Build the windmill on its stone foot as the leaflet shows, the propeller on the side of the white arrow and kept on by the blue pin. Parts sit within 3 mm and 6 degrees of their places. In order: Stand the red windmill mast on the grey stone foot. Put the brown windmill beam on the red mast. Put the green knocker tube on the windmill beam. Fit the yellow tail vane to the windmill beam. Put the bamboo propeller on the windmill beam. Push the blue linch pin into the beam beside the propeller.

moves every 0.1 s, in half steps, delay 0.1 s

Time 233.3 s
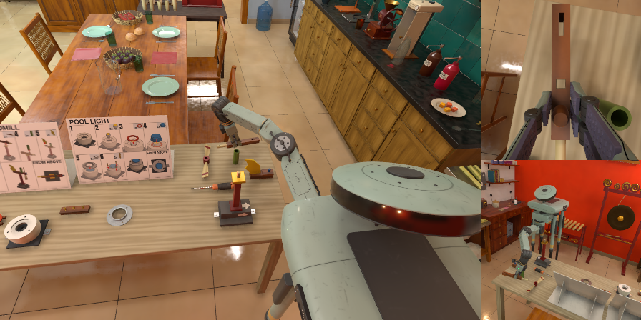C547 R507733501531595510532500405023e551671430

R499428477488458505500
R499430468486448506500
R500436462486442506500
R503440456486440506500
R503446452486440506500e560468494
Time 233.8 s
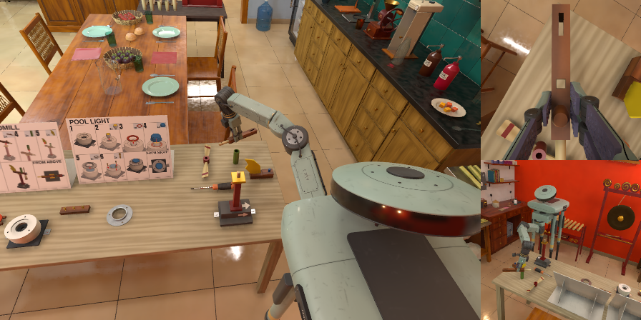C547 R507716493521597511570493429023e564658428

R505448448486440504500e558480497
R501448446488438505500e556492501
R500448445490440506500e551494498
R503454440490440506500e550492495
R506460433490440506500e555504500
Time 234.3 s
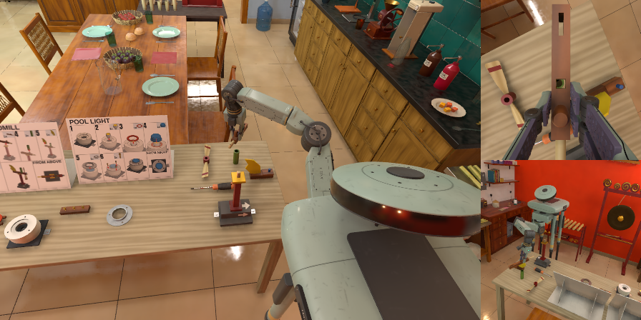C547 R507703481511599511596492472023e576654427

R508460430492438507500e556508501
R509460432492440507500e550504495
R506460429494438508500
R505462428496438507500
R505466428496440507500
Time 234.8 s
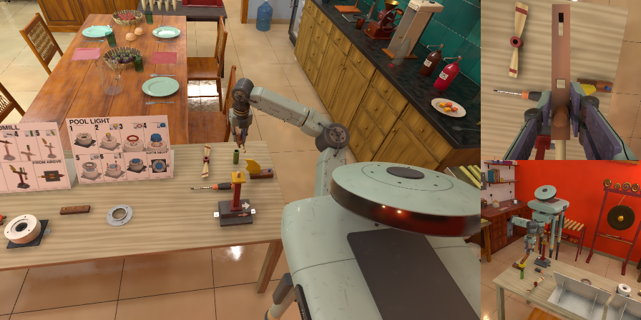C547 R509691462499600509596498529023e591654425

R505466423497438510500
R507466420497438510500
R508466421500440509500
R509466419502440510500
R509468414501440512500e530512495
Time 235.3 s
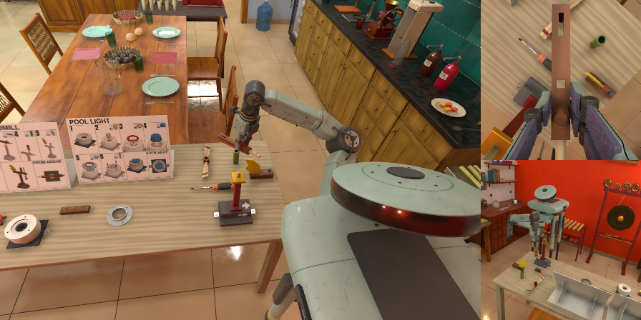C547 R510682441487599505565504576023e601656423

R509474416502442513500
R507478422503446511500
R506484433503454511500
R506486442502460510500
R507492454502466508500
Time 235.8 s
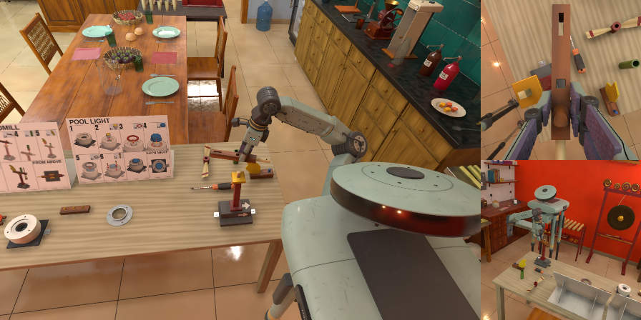C547 R513675420476597500519504598023e607660423

R505496464503472506500
R502498471502476505500
R500498475502478505500
R501502478502482505500
R502504483502486505500e511504497
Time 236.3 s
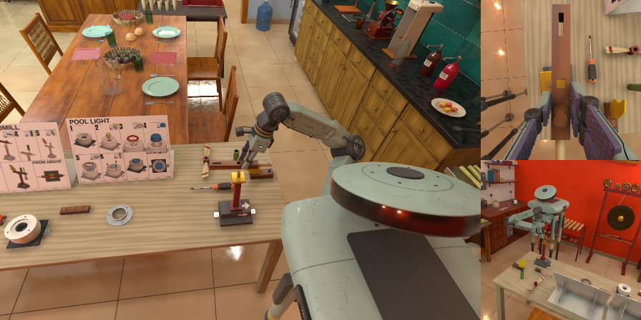C547 R514674411470595496492502600023e607665425

R500502491501492503500e512496495
hold
R500500500
hold
hold
R498506499502500501500
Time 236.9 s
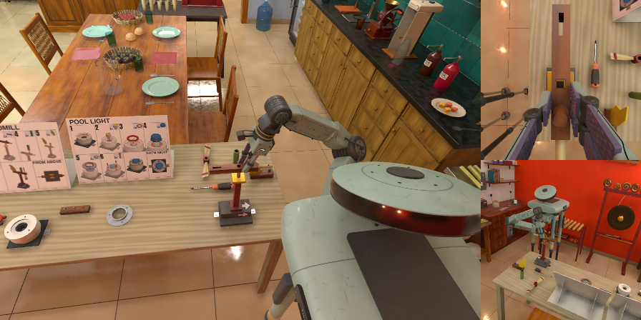C547 R514675408468595495486501599023e609665424

R497512496
R499514497
R501514498
R502514501
R502520501
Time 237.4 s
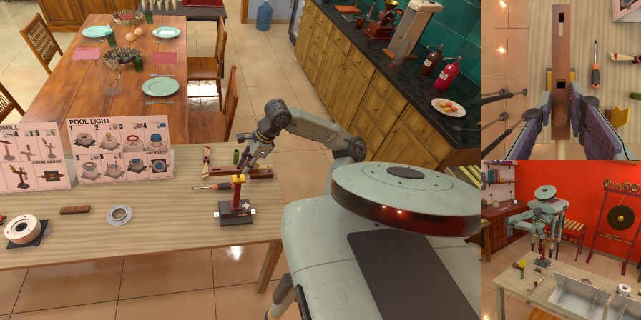C547 R514677408468594496486500599023e609666425

hold
hold
R500520500
hold
R500518500
R500504500
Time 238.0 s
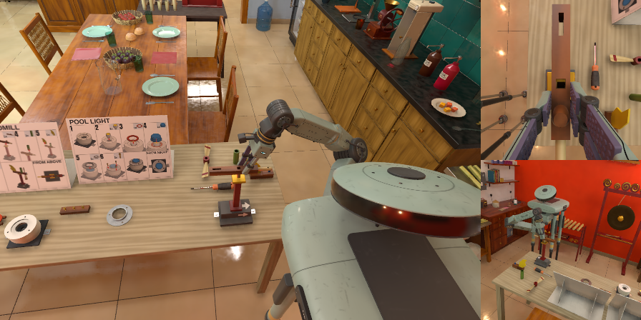C547 R514677408465594496486499599023e610667425

R499492502
R497490501
hold
hold
hold
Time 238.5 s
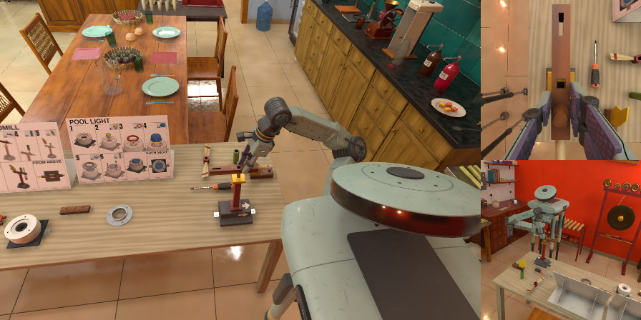C547 R514676408468595496486500599023e609665424

R504500502
R505502503
R504508500
R501514498
R501516498
R501514498
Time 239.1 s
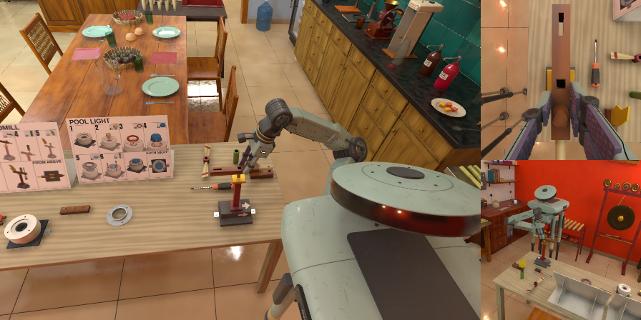C547 R514678408468595496485500599023e610667424

R501508498
R500504500
hold
R500500500
R500500500
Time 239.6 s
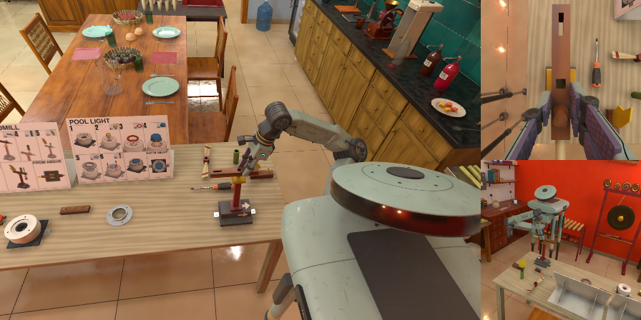C547 R515679408468595496486500599023e611668425

R500510500
R499520502
R499524502
R499522502
R500514500
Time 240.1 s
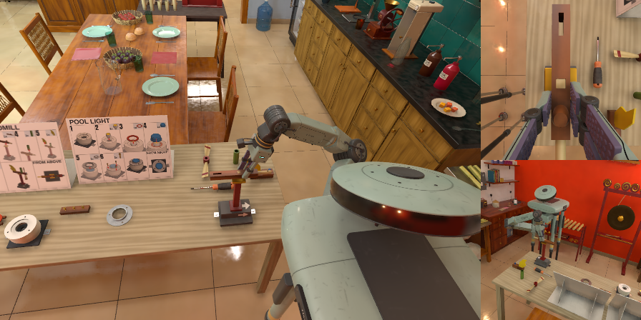C547 R514684408468595495486500599023e611670425

hold
hold
R500506500501500498521
hold
R499504502500500500500
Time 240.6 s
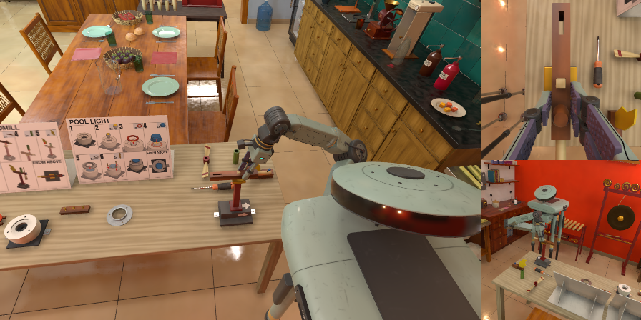C547 R515684408468595496486500599027e612670425

R500500500
hold
hold
R500496500
R500476500
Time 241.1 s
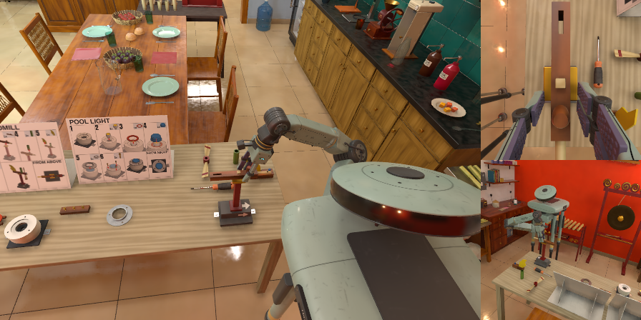C547 R515685408468595496486500599045e612671425

R499454502
R494442503501498498500
R484446512504498497518
R460464537511492492500
R436488565516488486500
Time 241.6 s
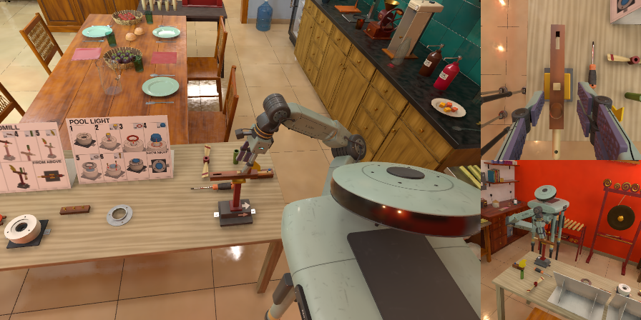C547 R511672412471596498483497598050e605661425

R425514585520482479500
R434536594524478476500
R455552596526476473500
R472562599528474469500
R489574594527472467500
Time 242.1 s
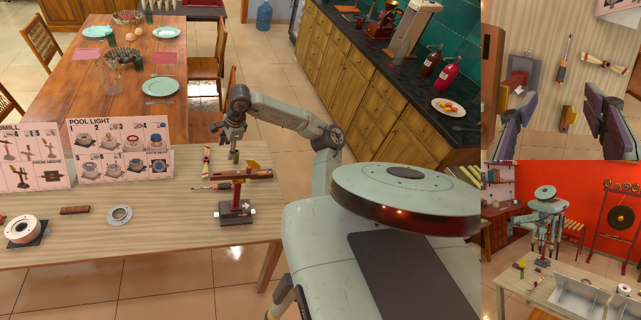C547 R497680434490599511464486592063e587656427

R499584590525470466500
R509590593522468462500
R514590593521468461500
R514590589518470462500
R513592586518472462500
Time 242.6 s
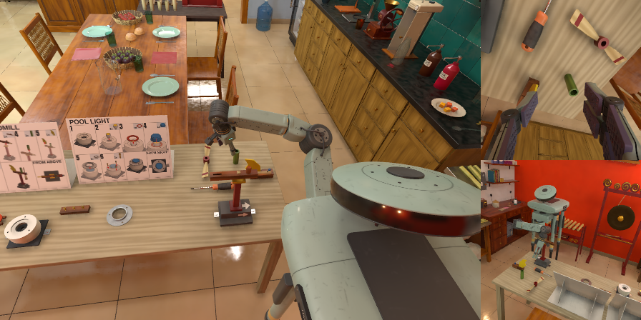C547 R498704460520592533433488573063e575661430

R514590580516474466500e473534513
R519592576514478469500
R516582554510484478500
R515566531505490487500
R508536511
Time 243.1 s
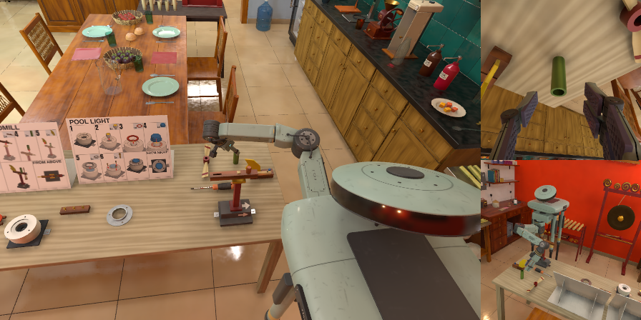C547 R502725477534582545420500560063e570669432

R503514504
R500502500
hold
R502504501500500500482
R510518507
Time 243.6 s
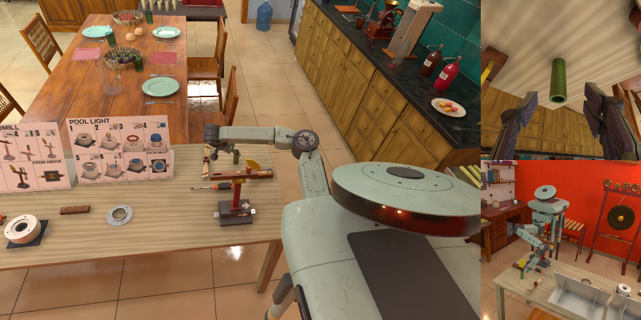C547 R502727477534582546420500560063e570670433

R518534514
R522544518
R523548521
R518546521
R511542517
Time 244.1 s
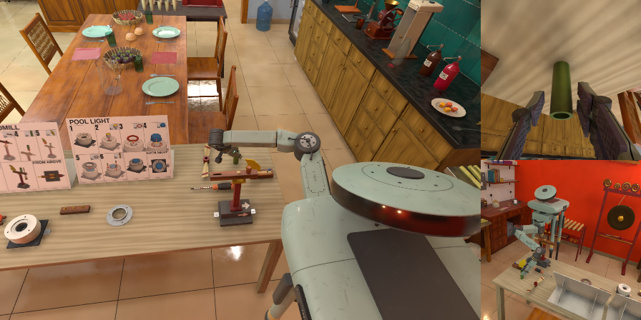C547 R508738482534582546420500560045e574675434

R506526510
hold
hold
hold
R500500500500500500460
R500500500500500500460
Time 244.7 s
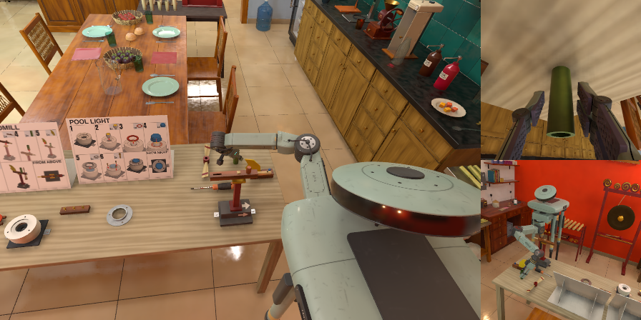C547 R508742483534582546420500560045e574677434

R500500500500500500460
R500500500500500500460
hold
hold
hold
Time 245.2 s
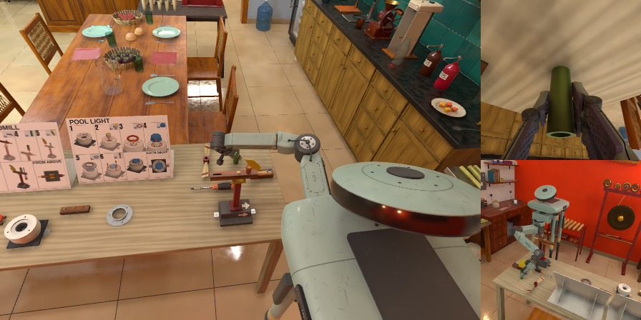C547 R508742483534582546420500560028e574677434

hold
R500496500
R502472501
R502446501
R500436500
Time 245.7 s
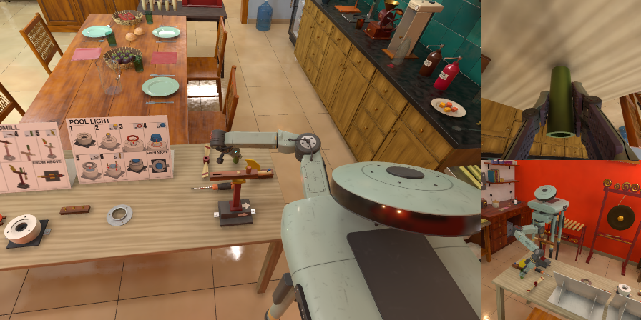C547 R509738483534582546420500560028e574675434

R498442499
R500464500
R500488500
hold
R500500500
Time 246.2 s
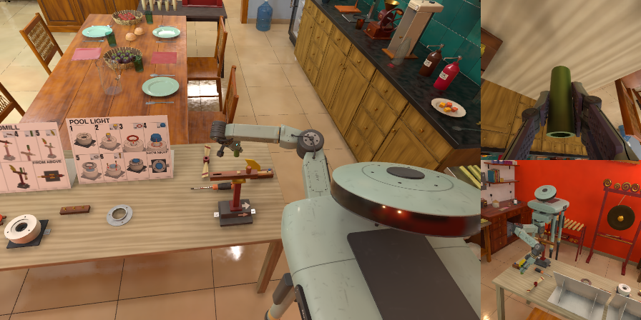C547 R509728483534582546420500560028e575670433

R501494498500498500500
R502470492497490501500e517490498
R502444479495480502500
R506422460490464502500
R506412442486452501500
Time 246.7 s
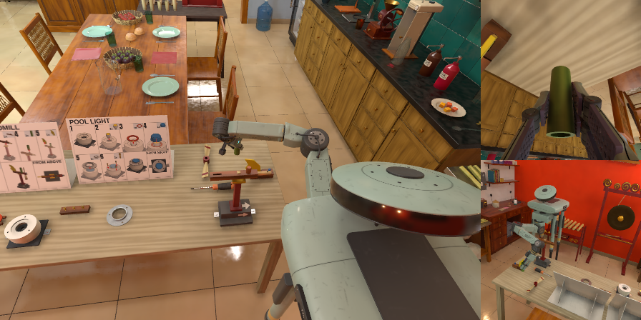C547 R509718479526584548412501547028e581664431

R506412433486444501500
R506416429487442502500
R507424427490442502500e569484478
R508426425492442502500
R509430423493442501500
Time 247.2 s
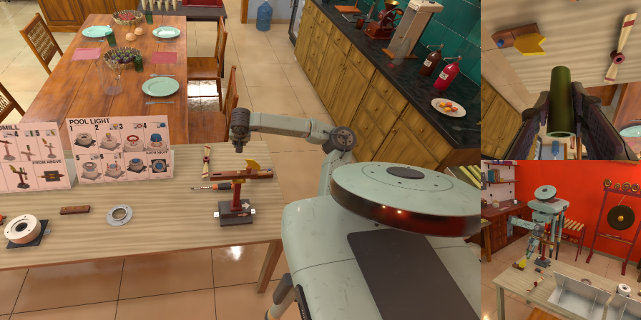C547 R511698462502588547400502501028e597657425

R508430421495440502500
R509432416496440503500
R509434414498442504500
R510436410500440504500
R511438411502440505500
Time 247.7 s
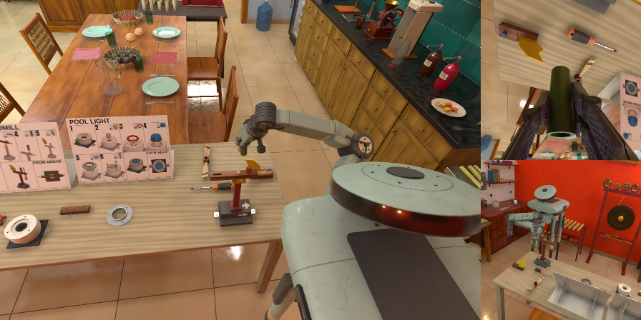C547 R513679440476589540414499449028e611658420

R512442414503444506500
R512446418505448507500
R510456426505454507500
R506468438503462506500
R505478448503470506500
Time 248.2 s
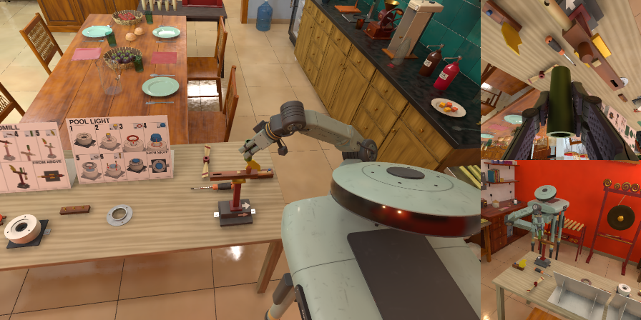C547 R516665417453584527449499414028e617664420

R505488457504476505500
R504496466503480504500
R502500474501484503500
R500502487501492503500
hold
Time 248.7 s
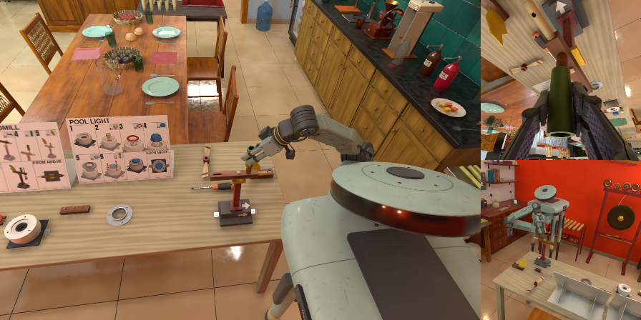C547 R517663409447582521463500407028e617668421

hold
hold
R501504503
R502510501499500497500
R502512501
R501512498
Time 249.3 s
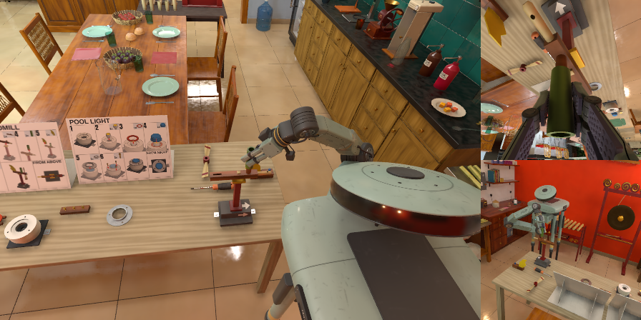C547 R517665409447582521463500407028e617669422

R501514498
R499514497
R498510499
R500504500
hold
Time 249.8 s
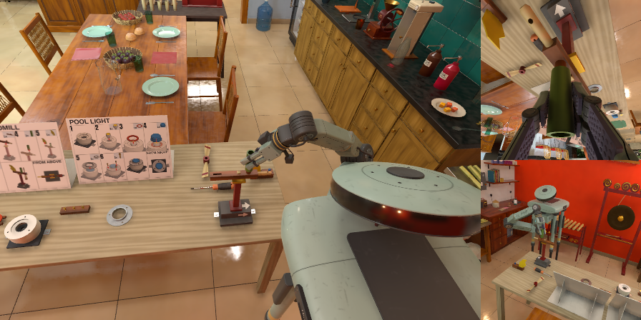C547 R517668408447582521463500407028e617671422

hold
R500510500
R500522500
R502526501
R502522501
R501512498
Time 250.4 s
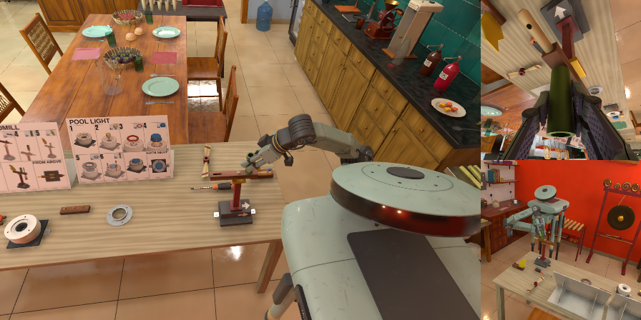C547 R517671408447582521463500407028e619673422

hold
hold
hold
R500504500498500499520
hold
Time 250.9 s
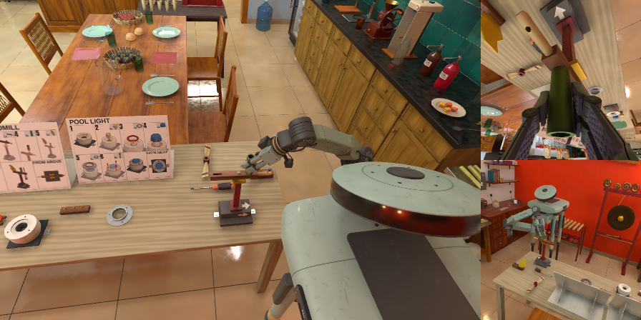C547 R518673408447582521463500407029e619674422

hold
hold
R500500500
hold
R505490498
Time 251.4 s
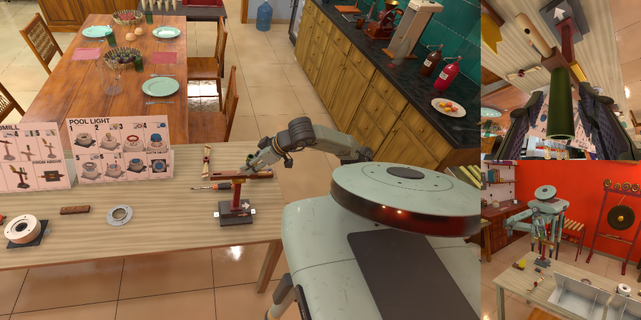C547 R518673408447582521463500407048e619675422

R517472493
R526460489
R530456491
R535458494493510501494
R543464496481524501500e540468463
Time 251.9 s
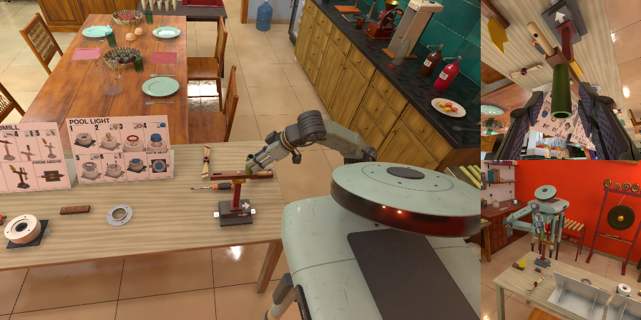C547 R524663406447582521461498408048e622670419

R544478503471538503500e557468449
R541492513466546504500e553480451
R535508523466548504500e542496464
R529518531467546503500e534502470
R526524536467548503500
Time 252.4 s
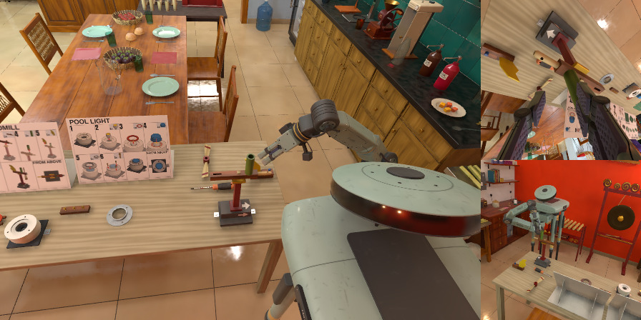C547 R535662410452586516429472435042e634666408

R520528540466550504500
R515532544469550504500
R512536550469550504500
R510540553469550504500
R509542555469548504500
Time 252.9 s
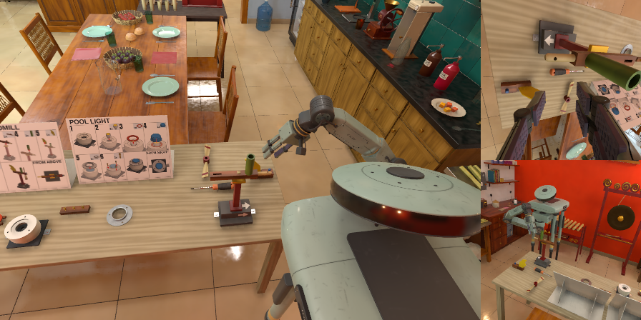C547 R539671423455589511411457484042e640668403

R508544557469550504500
R505548555470550502500
R502548551470548502500
R499548552470550502500e499510506
R499550552470550502500
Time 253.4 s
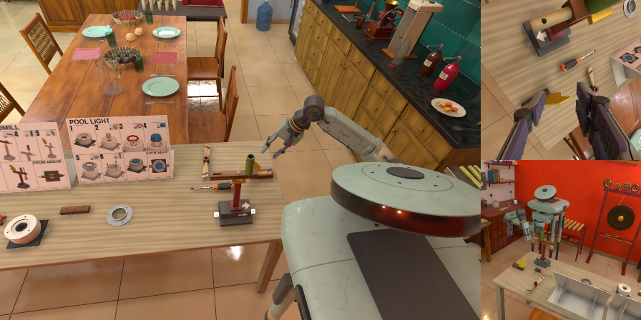C547 R540683436456590505416457533042e641669402

R496554550470550502500
R496556550470550500500
R496554550472550501500
R496552550470550500500
R498550546470548500500
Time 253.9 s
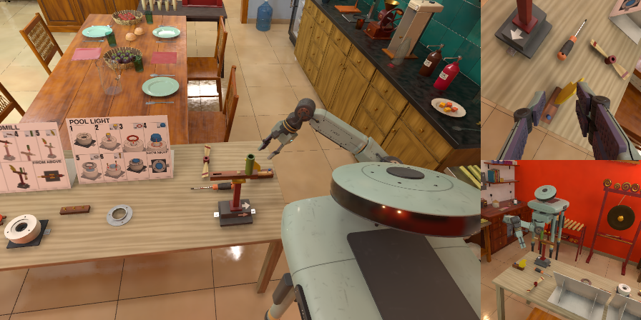C547 R539697450456590499443473577042e639671405

R496554546470548500500
R494556540473546499500
R492556532476540498500
R493554521480532499500
R496538512489520499500
